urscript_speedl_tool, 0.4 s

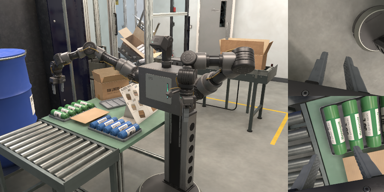R -679 594 1894, -9 99 6, 59 0 81, 62. L 190 505 1137, 0 100 0, -4 0 100, 30. Base. Camera 826, -1 32 95, 100 2 0

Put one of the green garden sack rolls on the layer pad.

speedl(in_tool([-0.021, -0.002, 0.153, 0.00, 0.00, 0.00]), a=5) # right
rq_move(112) # right
speedl(in_tool([0.000, 0.000, 0.000, 0.00, 0.00, 0.00]), a=5) # left
rq_move(185) # left
set_base([0.000, 0.000, 0.000])
